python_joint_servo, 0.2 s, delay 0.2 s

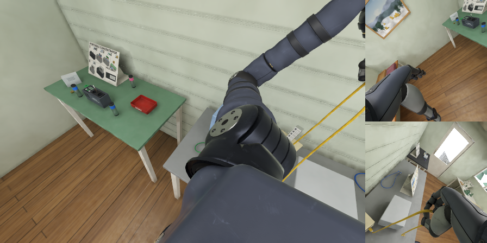R joints 35 65 88 109 -94 -103 14, -155 -589 617, -13 -2 -99, -98 17 12, 0, tips 17 41 107, 19 50 108, 7 45 63, -11 43 56, -22 42 51. L joints 71 52 -36 134 69 -113 62, 430 218 576, 0 0 -100, -100 0 0, 96, tips 15 12 123, 21 -106 124, 4 -106 125, -13 -107 122, -28 -104 102. Torso joints 940. Base. Head -58 50. Camera 91 -66 847, 34 -54 -77, -85 -53 0
right.servo_j([0.616, 1.133, 1.532, 1.896, -1.646, -1.806, 0.244])
right.gripper.move(0.000)
right.move_thumb(0.017, 0.041, 0.107)
right.move_index(0.019, 0.050, 0.108)
right.move_middle(0.007, 0.045, 0.063)
right.move_ring(-0.011, 0.043, 0.056)
right.move_little(-0.022, 0.042, 0.051)
left.servo_j([1.238, 0.911, -0.635, 2.341, 1.211, -1.979, 1.084])
left.gripper.move(0.096)
left.move_thumb(0.015, 0.012, 0.123)
left.move_index(0.021, -0.106, 0.124)
left.move_middle(0.004, -0.106, 0.125)
left.move_ring(-0.013, -0.107, 0.122)
left.move_little(-0.028, -0.104, 0.102)
torso.move(0.940)
base.move(0.000, 0.000, 0.000)
head.move(-1.011, 0.872)

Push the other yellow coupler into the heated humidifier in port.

right.servo_j([0.700, 1.139, 1.456, 1.861, -1.676, -1.787, 0.272])
right.move_thumb(0.019, 0.051, 0.101)
right.move_index(0.021, 0.042, 0.102)
right.move_ring(-0.010, 0.043, 0.056)
right.move_little(-0.021, 0.041, 0.051)
left.servo_j([1.243, 0.911, -0.632, 2.337, 1.216, -1.982, 1.082])
torso.move(0.938)
head.move(-1.008, 0.871)
